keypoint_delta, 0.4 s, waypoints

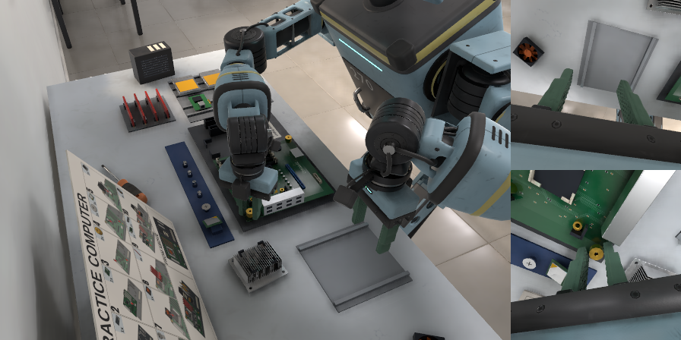R -25 689 641, 0 100 0, 91 0 -41, 22. L 183 559 472, 0 100 0, -40 0 91, 60. Base. Camera 732, -1 66 75, 100 2 0

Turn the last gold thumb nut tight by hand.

R499500500511500496492500504 B500500500
